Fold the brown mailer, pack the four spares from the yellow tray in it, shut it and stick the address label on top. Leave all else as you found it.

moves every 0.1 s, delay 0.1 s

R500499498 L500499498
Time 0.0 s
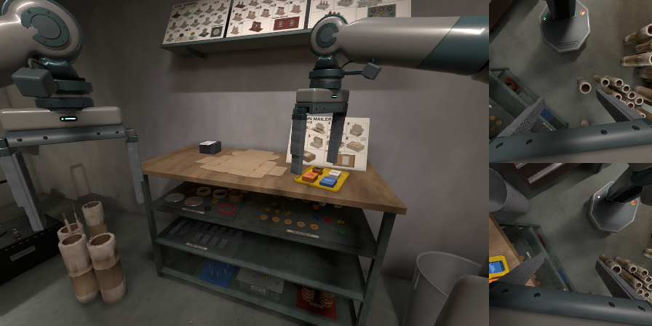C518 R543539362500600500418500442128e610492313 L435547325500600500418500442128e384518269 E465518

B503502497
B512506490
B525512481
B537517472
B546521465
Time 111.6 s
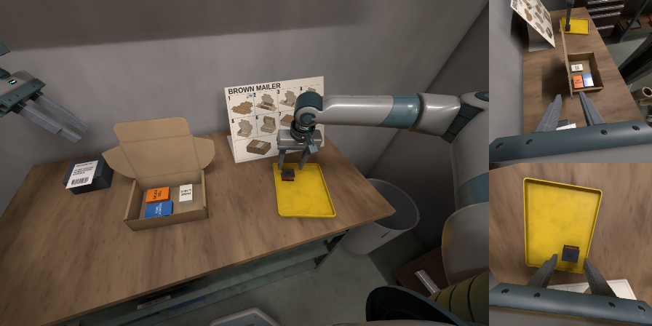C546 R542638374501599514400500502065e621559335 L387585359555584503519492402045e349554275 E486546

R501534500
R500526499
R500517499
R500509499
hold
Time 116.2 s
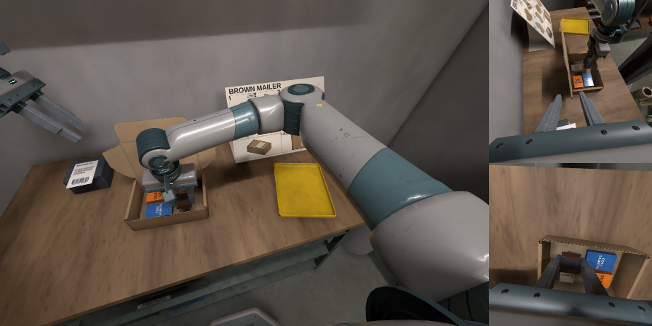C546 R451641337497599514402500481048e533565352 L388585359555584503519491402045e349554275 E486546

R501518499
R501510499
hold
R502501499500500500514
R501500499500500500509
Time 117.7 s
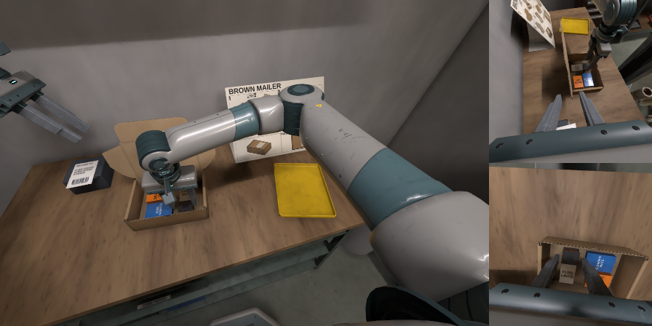C546 R451635336497599514402500481057e533562353 L388586359555584503519491402045e349554275 E486546

R518460506496514501493
R525475512494520502500
R530484516493523503490
R531488518493524503500
R531489518493524503492
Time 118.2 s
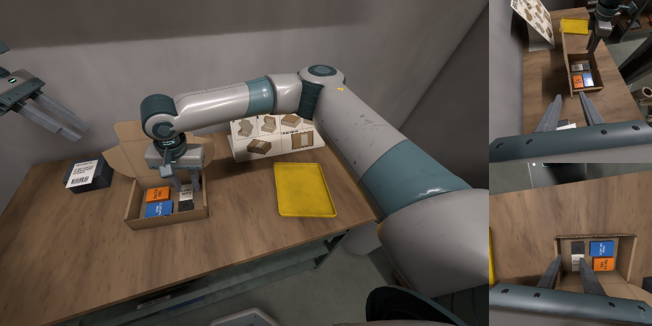C546 R459621340497600509400497502043e541552355 L388585359555584503519491402045e349554275 E486546

R530490518493524502500
R530490518493524502492
R530490519493524502500
R530490519493525503493
R531490520493525503500e538499499
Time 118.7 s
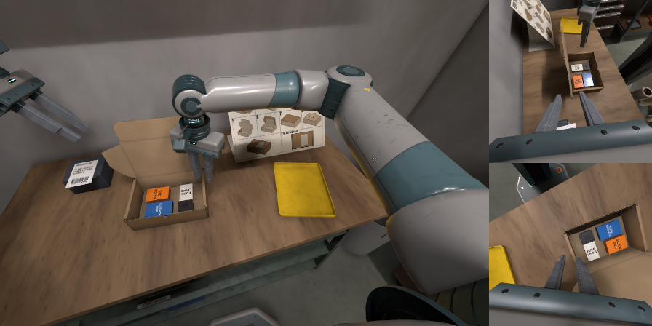C546 R470617347495600500406495535020e556553356 L388585359555584503519492402045e349554275 E486546

R531490519493525503492
R529490521493524503500
R526490521493524503495
R522490524493524503500
R518490526493525503495
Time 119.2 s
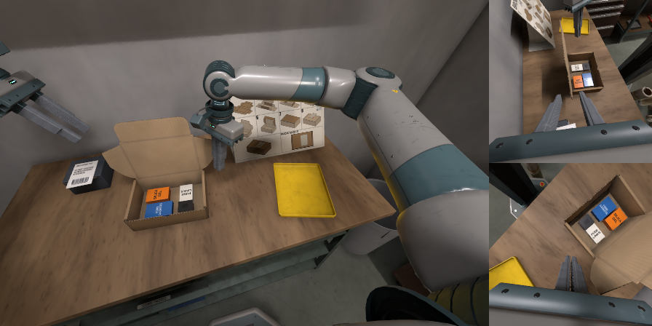C546 R481614357489599492426497567004e573554355 L387585359555584503519492402045e349554275 E486546

R514490529493525502500
R510490531493525502500 L502499499500500500496
R505490532493524503500 L507503500
R502490533493524503500 L512507501500500500495
R500491533493524503500 L517511502
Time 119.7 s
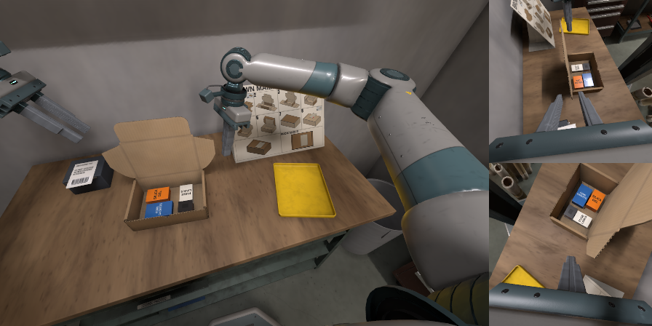C546 R484610369482598487452503588000e578554354 L389586359555584503519491402037e349555275 E486546

R498490533494524503500 L519512503500500500497
R492492529494522503500 L520513503
R485493524495519502500 L520513503499500500496
R474497514497513501500 L519513502
R467500505e468497505 L518512502
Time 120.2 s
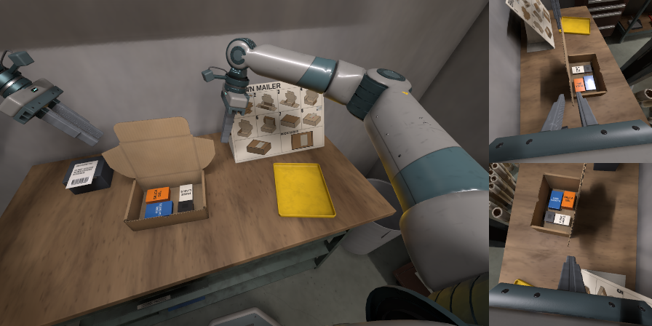C546 R481607379476596485477510597000e575554354 L395591360555584503519491402030e350557276 E486546

R472501500 L513508501
hold
hold
hold
R501499499
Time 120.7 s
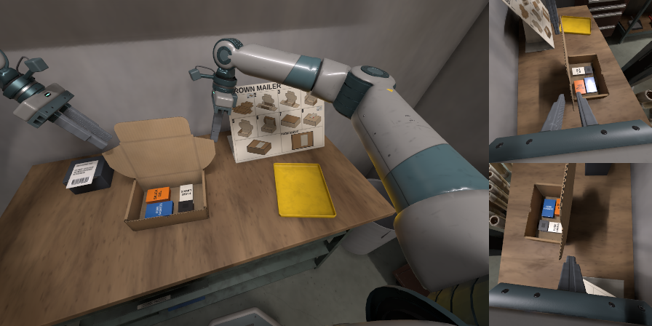C546 R473608380475596485481510598000e568553355 L399594361555584502519490402030e351559277 E486546

hold
hold
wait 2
R502499498
hold
hold
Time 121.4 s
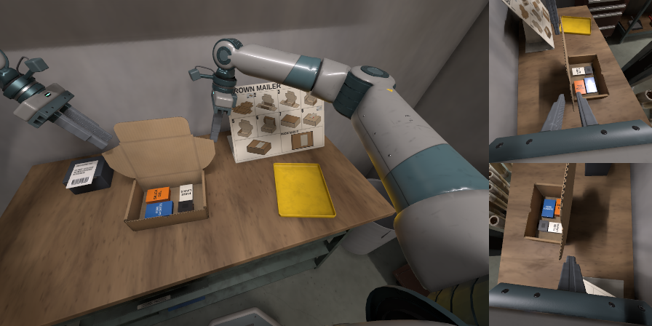C546 R473608380475596485481510598000e567553355 L399594361555584502519490402030e351559277 E486546

R502499499
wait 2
L514516499
L526533500
L534546500
L534547501
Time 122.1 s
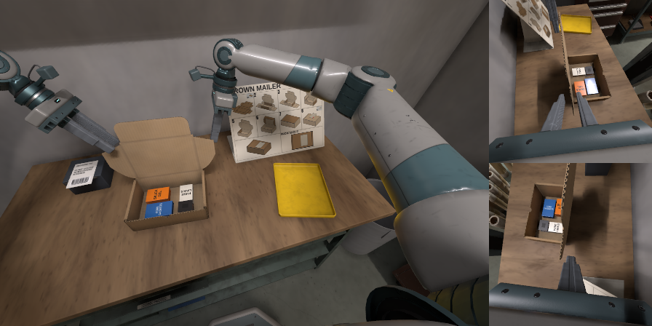C546 R473608380475596485481510598000e568553355 L403600361555584502519490402030e351561277 E486546

L527537500
L519524499
L510512499
L505505499500499499470
R502498494 L502501499
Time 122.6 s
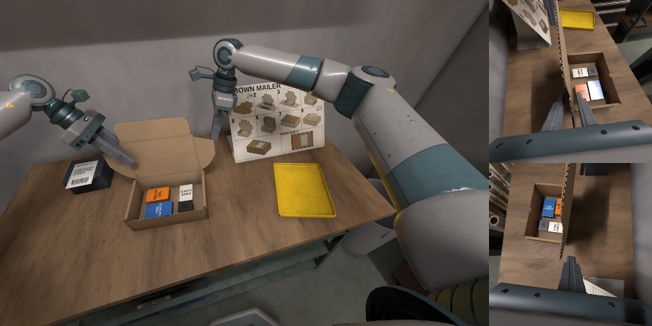C546 R473608380475596485481510598000e568553355 L411613362555584502519490402019e353569278 E486546

R504498489 L501499499500500500500
R503498484 L501499499
R501498482500500501514
R496498482500500501511
R491498482500500500522
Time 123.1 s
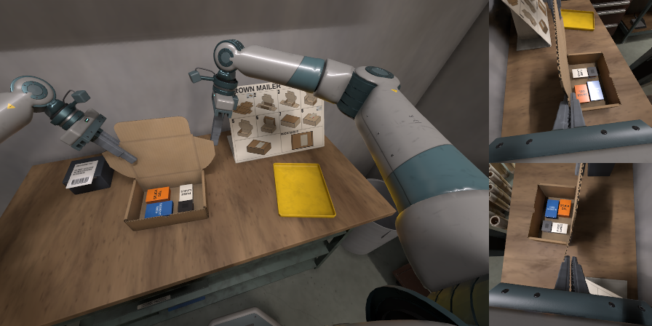C546 R473607375475596486481509598011e570553355 L411613361555583502518490402003e352569278 E486546

R485498482
R480499483499500500514
R476499484
R474500485500500501510
R472499486
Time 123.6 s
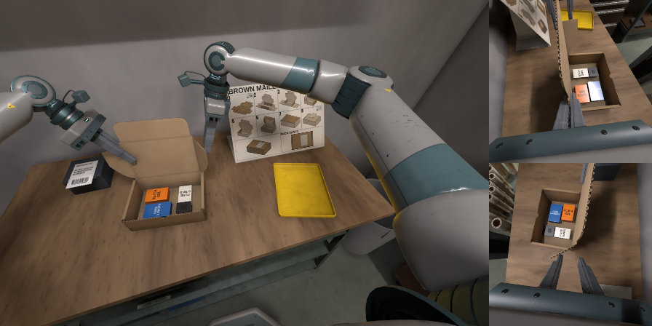C546 R466607369475596485481510598048e564553356 L411613361555584501518490402003e353569278 E486546

R473499488500501501505
R474499493
R477499498500501501489
R480499502
R485499504500500500479
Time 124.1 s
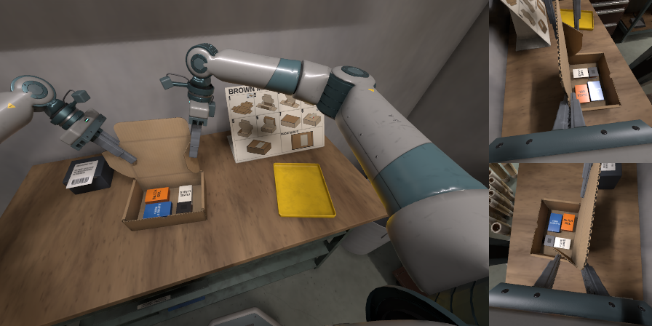C546 R457607367475596485481510598042e556553356 L411613362555584502519490402003e353569278 E486546

R489500505
R493500506500500500487
R495500505
R497499504501500501497
hold
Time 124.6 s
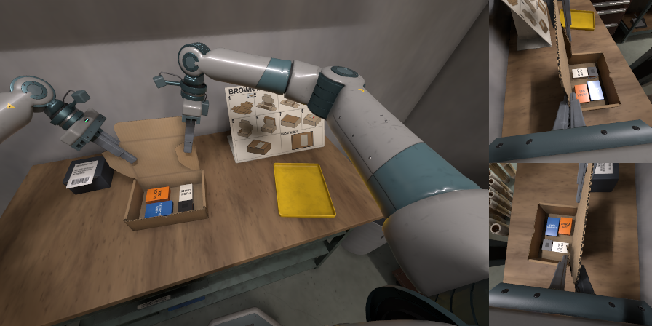C546 R453608369475596485481511598014e552553356 L411613362555583502519490402003e353569278 E486546

hold
hold
R501499500500500500486
hold
hold
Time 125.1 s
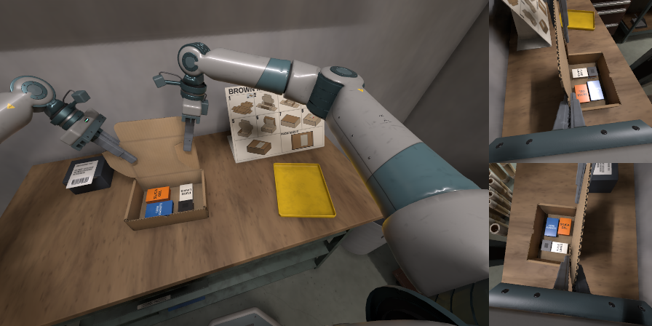C546 R453608369475596485480510598007e551553356 L411613362555583503519490402003e353569278 E486546

hold
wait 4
L502499499500500500515
hold
hold
hold
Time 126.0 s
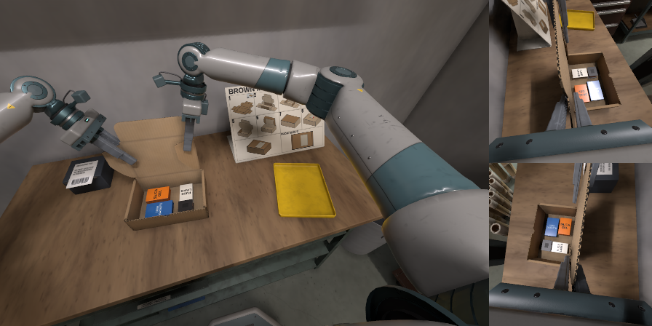C546 R453608369475596485480511597007e551553356 L412613362555583503519490402018e353569278 E486546

L492499498499500503500
L476498494498501508500
L461497492497501513500
L452497490497502516500
L450498489496502517500
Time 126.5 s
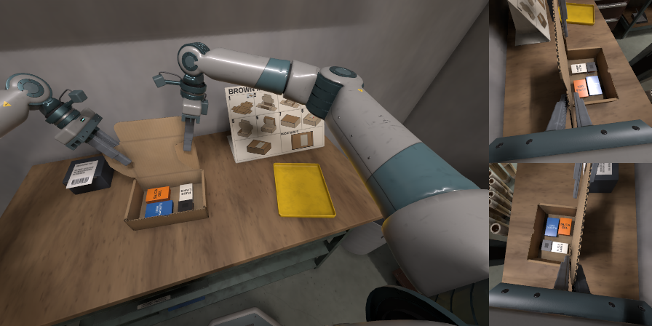C546 R453608369475596485480511597007e551553356 L406613360550587501519490402018e352567278 E486546

L449498488496502518500
L456499495497501516500
L467500507
L485501515499500506482
L506500517
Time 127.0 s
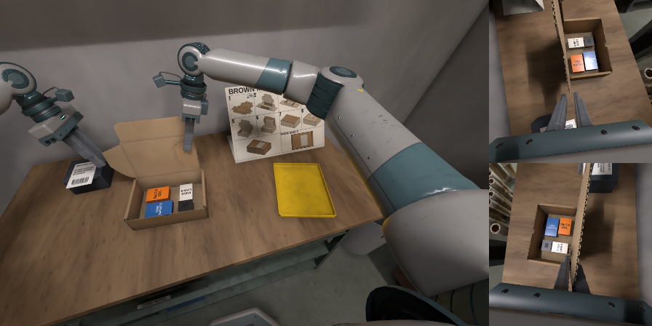C546 R453608370475596485480510597007e551553356 L386613359530595496519490402016e352561279 E486546

L517499510
L517498500
L513497491500500499500
L510496485501500495500
R501499499 L511497484502499492514
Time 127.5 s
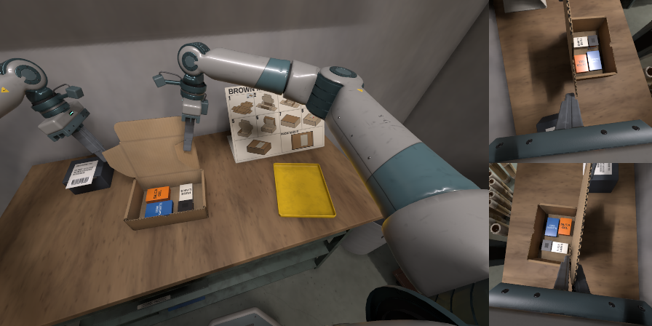C546 R453608369475596485480511597007e551553356 L390613361529596496519490402000e354561281 E486546

L514497486502499491511
L519498489502499490527
L524498491502499489500
L529498493502499488528
L531498495502499488500
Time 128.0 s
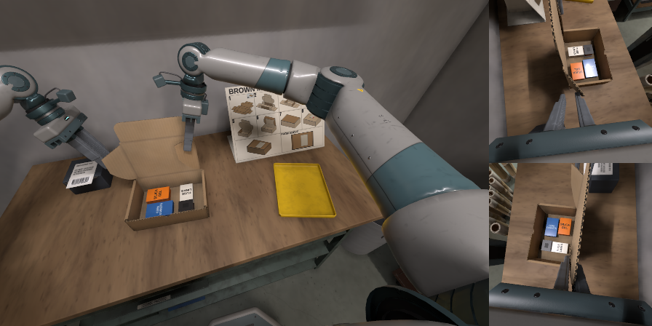C546 R453608369475596485480510597007e551553356 L395612357540592499519490402027e350564275 E486546

L532498497502499489510e500509498
L532498499502499489500
L529499501501499491504
L525500505
L520500508501500497490
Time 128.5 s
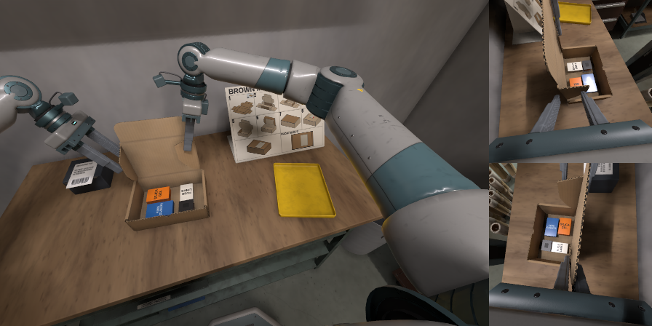C546 R453608369475596485480510597007e551553356 L407612356552585501519490402052e349567273 E486546

L515500510
L509500510501500499484
L504500509
L501500507500499500490
L499500505500499500486
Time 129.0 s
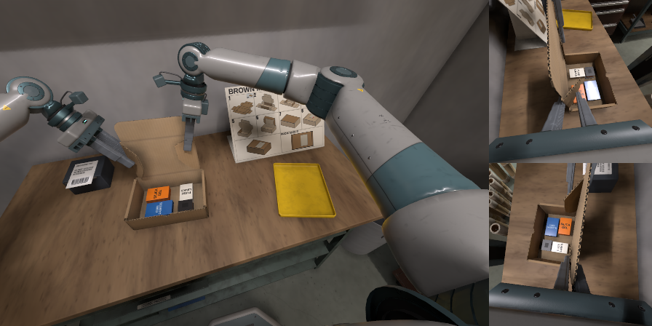C546 R453608370475596485481510598007e551553356 L411612360555583502519490402020e352569277 E486546

hold
hold
hold
hold
L500499499500500500493
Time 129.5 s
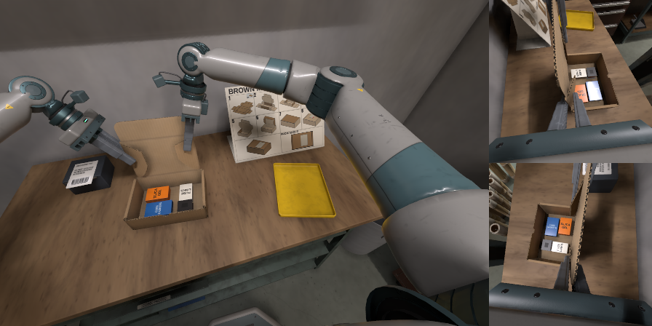C546 R453608370475596485481510598007e551553356 L411612361555583502519490402015e352569278 E486546

L500499499500500500493
hold
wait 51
R503498497
R506498494500501500522
R511498491
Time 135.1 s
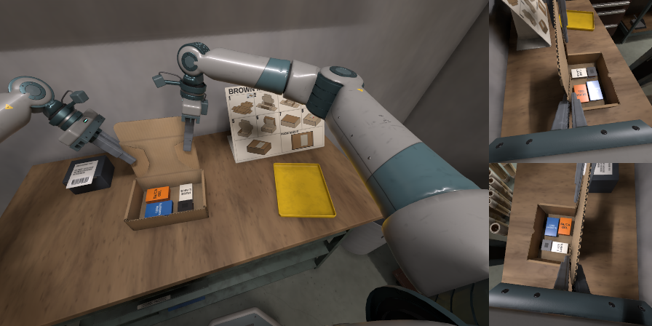C546 R453608369475596485480510598009e551553356 L411613361555583502519490402007e352569277 E486546

R517497490500501501526e517499501
R525498495e524500501
R530496501e526498500
R528483513500500499500
R519467525500500497472
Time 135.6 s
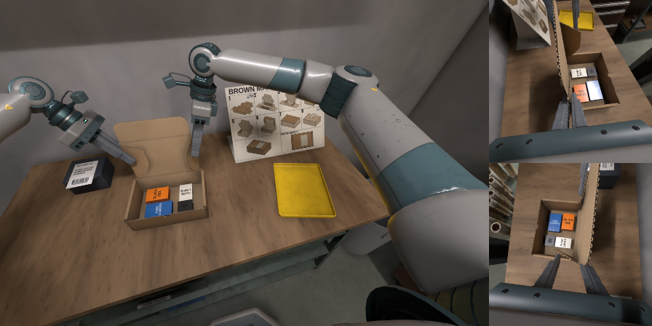C546 R461607368474596486481510598050e559553356 L411613361555583502519490402007e352569277 E486546

R503456533501499495500
R487454534501499493461
R469459522502499492500
R456466508502499492500
R447473495502499493500
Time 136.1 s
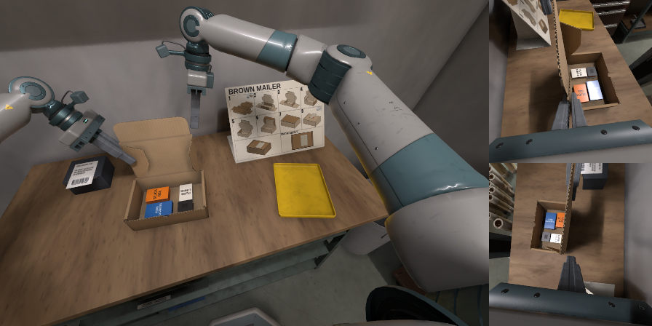C546 R458592379482597486481511598000e550543355 L411613361555583502519490402007e352569277 E486546

R443477489502499494500
R442479486502500494500
R446480484502500494500
R462485483e443485476
R480491483e474491486
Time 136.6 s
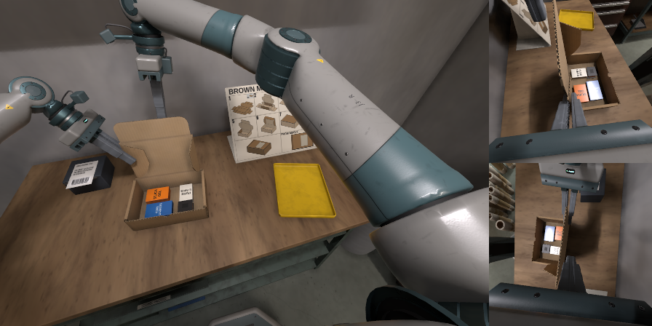C546 R436583375491599487481511598000e520534347 L411613361555583502519490402007e352569277 E486546

R496496482503500500500
R504501481503500501514
R506506481504500501512
R505511482504500501527
R504516483504500501500
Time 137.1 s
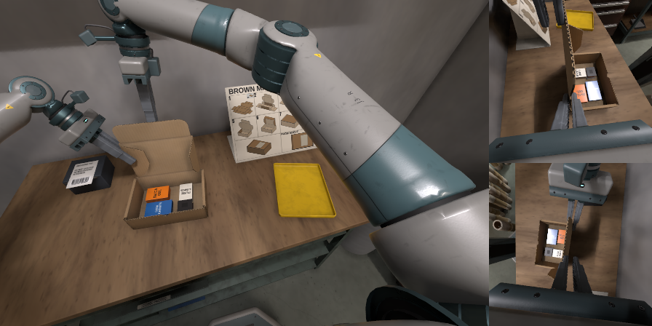C546 R434583368491599492481506598022e519532346 L411613361555583502519490402008e352569278 E486546

R504521485504500501517
R504526488504500501500
R504530490504500501505 L500498501499500500495
R503530492 L500498500499500500495
R503528492502500500504
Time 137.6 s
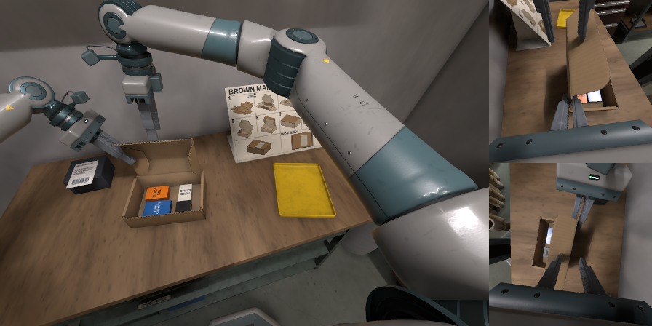C546 R434590364490599497482501598044e524535349 L411613361555583502519490402009e352569278 E486546

R502520494
R502512496
R502506497 L502498497
L503498494499499500519
L500498489
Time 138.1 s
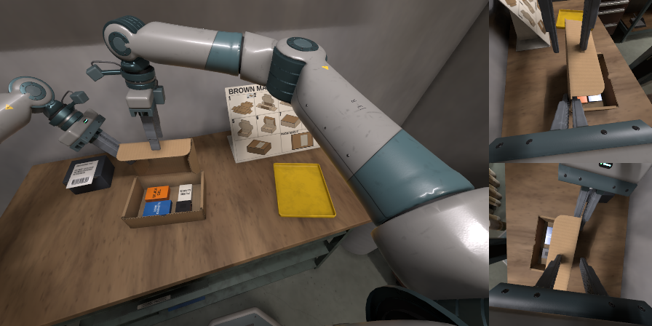C546 R435596362490599498481500598048e525538350 L411612360555583502518491402025e352569277 E486546

L495498486499499501525
L485498487499499503500
L477500486499500506500
L476508478501501510500
L480518466502501512512
